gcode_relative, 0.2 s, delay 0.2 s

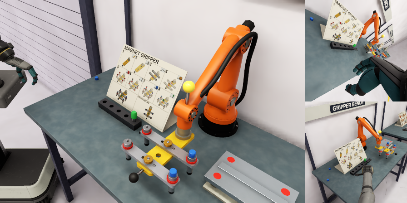R 415 -226 232, 2 -4 -100, 97 -23 3, 38, tips 13 14 104, 18 64 106, 3 65 105. Base. Camera 924 -1113 782, 2 80 -60, 100 -1 1

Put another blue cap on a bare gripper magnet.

G91 G1 X14.3 Y31.2 Z-9.1 A0.5 B0.5 C2.0 S37.9
